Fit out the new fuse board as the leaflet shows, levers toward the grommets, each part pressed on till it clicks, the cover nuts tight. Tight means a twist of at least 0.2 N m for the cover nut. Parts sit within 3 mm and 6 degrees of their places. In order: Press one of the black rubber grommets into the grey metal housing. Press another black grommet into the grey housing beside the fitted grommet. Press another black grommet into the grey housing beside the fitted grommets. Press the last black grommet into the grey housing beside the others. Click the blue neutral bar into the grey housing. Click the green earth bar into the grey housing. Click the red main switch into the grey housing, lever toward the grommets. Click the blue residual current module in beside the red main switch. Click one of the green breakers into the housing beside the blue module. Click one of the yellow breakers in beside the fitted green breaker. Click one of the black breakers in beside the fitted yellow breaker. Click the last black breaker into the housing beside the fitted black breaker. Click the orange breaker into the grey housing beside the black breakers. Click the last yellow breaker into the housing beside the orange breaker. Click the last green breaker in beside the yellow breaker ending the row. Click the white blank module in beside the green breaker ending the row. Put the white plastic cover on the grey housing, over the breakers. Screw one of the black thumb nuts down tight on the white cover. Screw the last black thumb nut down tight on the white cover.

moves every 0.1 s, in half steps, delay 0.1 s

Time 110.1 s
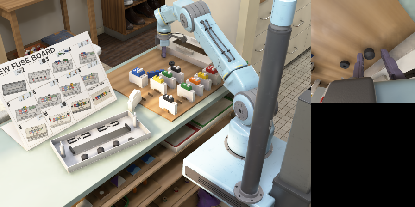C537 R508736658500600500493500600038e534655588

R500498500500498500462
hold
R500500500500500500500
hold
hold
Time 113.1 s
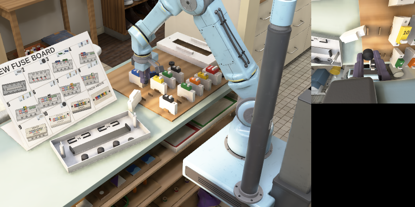C537 R485713565500600500558500581022e527609523

R475500395500522500500
R473500395500522500500
R473500395500522500500
R473502395498520500500
R473506395498520500500
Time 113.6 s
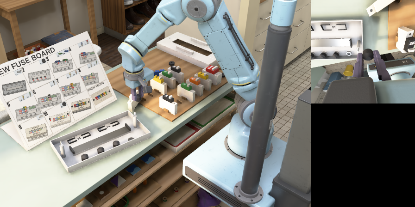C537 R478713536500600501574499568022e529607507

R475510399500522500500
R478522409500520500500
R482536425500516500500e474520453
R488554457e463526470
R497562486e458526490
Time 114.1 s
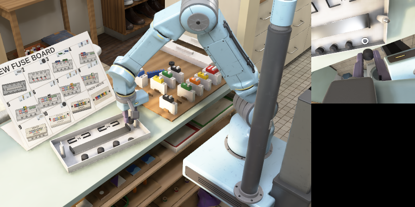C537 R472719512500600501584499554022e525609493

R500550500
R502530500
R502514500
hold
hold
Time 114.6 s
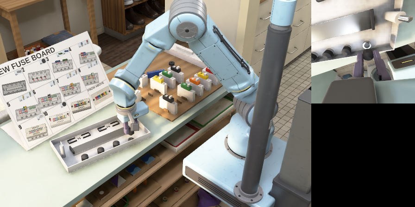C537 R472729512500600501584499554022e518614492

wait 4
R500518500498502500500
R500536498
R498534500
R500522500
R500518500
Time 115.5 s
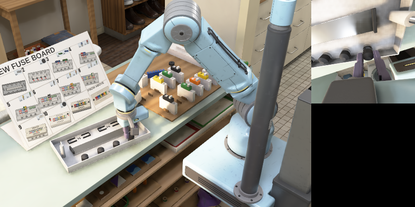C537 R472734511500600500585500553022e514617493

R500518500
hold
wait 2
R500502498
R498498500
hold
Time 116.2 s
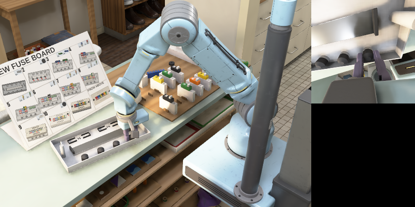C537 R472736512500600500585500553022e512618493

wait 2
R498498498500502500514
R498498498500502500511
hold
R500498502
hold
